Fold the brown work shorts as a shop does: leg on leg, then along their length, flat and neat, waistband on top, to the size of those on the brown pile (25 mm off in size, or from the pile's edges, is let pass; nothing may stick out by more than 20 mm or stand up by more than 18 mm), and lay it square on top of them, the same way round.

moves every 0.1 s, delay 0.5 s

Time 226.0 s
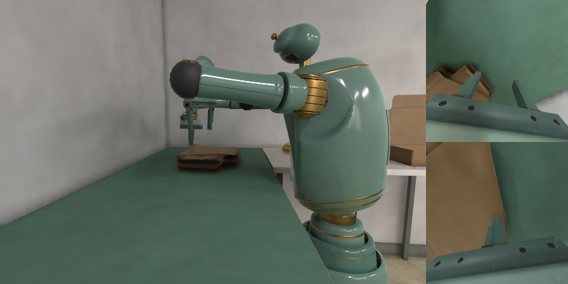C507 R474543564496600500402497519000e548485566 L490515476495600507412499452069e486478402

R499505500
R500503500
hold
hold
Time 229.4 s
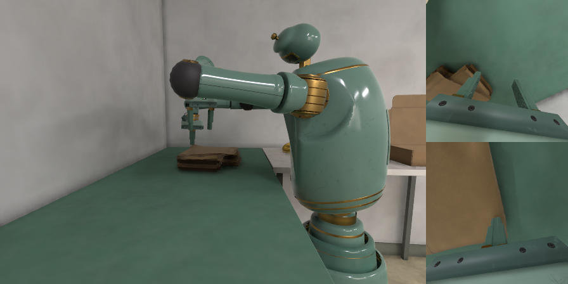C507 R476544572497600501402497520000e550486568 L490515476495600507412499452069e486478402

hold
hold
R500501500
R500503500
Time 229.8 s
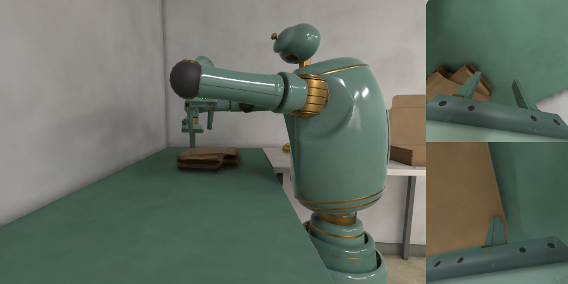C507 R475549574497600501402497520000e549489566 L490515476495600507412499452069e486478402

R501504500
hold
R500504500
hold
R500505500
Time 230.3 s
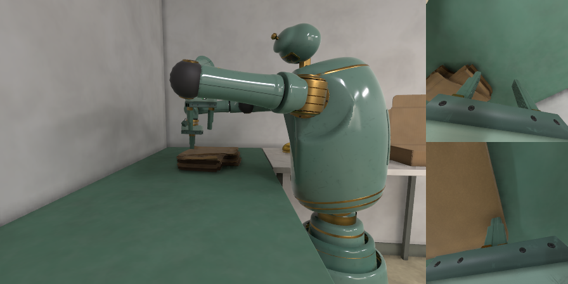C507 R475550574497600501402497520000e549489566 L490515476495600507412499452069e486478402

hold
hold
hold
hold
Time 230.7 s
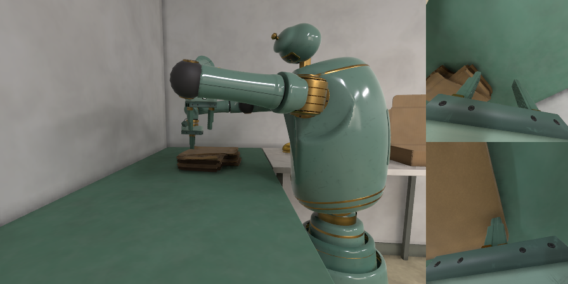C507 R475550574497600501402497520000e549489566 L490515476495600507412499452069e486478402

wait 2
R501500500
R501495501
R501491502
R502487503
R504485506
R505485509
R506488512
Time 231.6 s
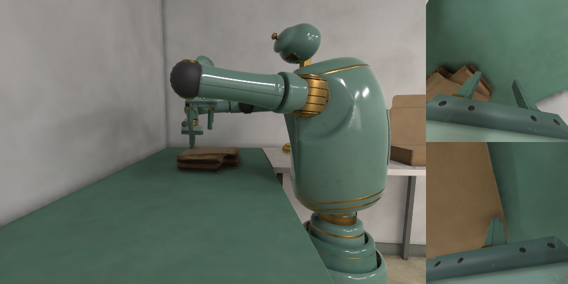C507 R475550574497600501402497520000e549489566 L490515476495600507412499452069e486478402

R505492515
R504501514
R502509511
R500514506
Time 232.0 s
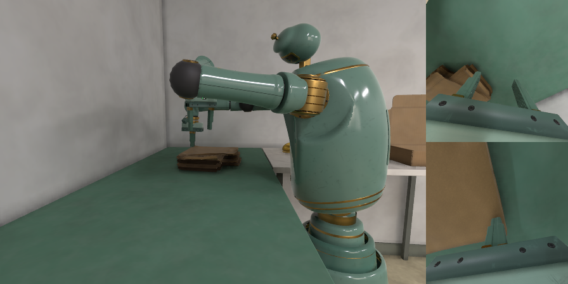C507 R476544576497600501402497520000e550486568 L490515476495600507412499452069e486478402

R498513502
R498512500
R498510500
R499506500
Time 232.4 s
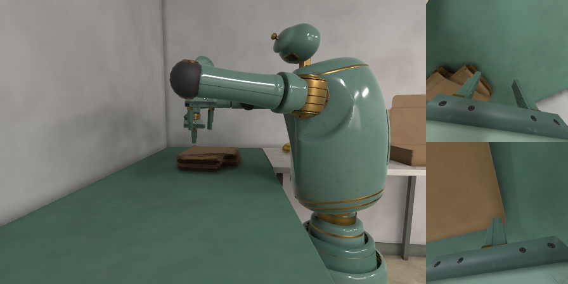C507 R478543582497600501402497520000e551486570 L490515476495600507412499452069e486478402

hold
hold
R500501500
R500503500
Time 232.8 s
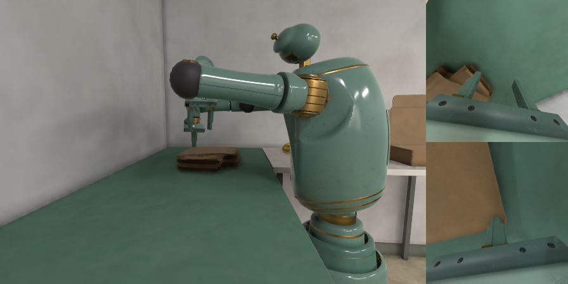C507 R477549583497600501402497520000e549489568 L490515476495600507412499452069e486478402

R500503500
R500503500
R500504500
R500504500
R500504500
